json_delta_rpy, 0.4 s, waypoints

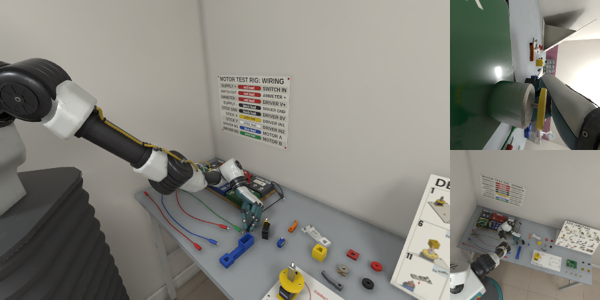R 116 -614 13, -60 36 -71, -53 -85 1, 0, tips 15 34 125, 16 56 126, 7 44 65, -10 42 58, -22 41 53. Base. Camera -463 -476 580, 91 -11 -41, -15 -99 -7

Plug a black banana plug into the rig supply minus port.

{"arm": {"position": {"x": 0.9, "y": -0.5, "z": 4.6}, "rotation": {"roll": 0.3, "pitch": -0.6, "yaw": 0.0}, "grip": 0.00, "thumb": {"thumb_x": 1.1, "thumb_y": 8.5, "thumb_z": -2.8}, "index": {"index_x": 1.0, "index_y": -8.1, "index_z": -2.7}, "middle": {"middle_x": -0.1, "middle_y": -0.1, "middle_z": -0.3}, "ring": {"ring_x": 0.0, "ring_y": 0.1, "ring_z": -0.1}, "little": {"little_x": 0.2, "little_y": 0.1, "little_z": -0.1}}, "base": {"forward": -0.1, "left": 0.1, "turn_left": 0.0}}
